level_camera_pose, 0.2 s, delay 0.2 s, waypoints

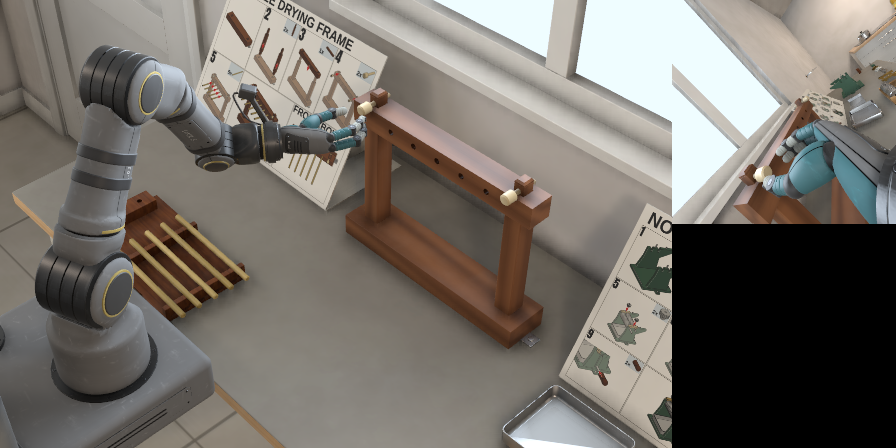R 5 995 1360, 73 -1 68, 68 0 -73, 29, tips 12 18 105, 17 60 106, 4 60 105. Base. Camera 1280, -1 67 75, 100 2 0
R501749590573499568568500427029t500500500i500500500m500500500 B500500500

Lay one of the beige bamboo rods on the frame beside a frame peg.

R499749589573500568568500427019t501509498i500494499m500497499 B500499500
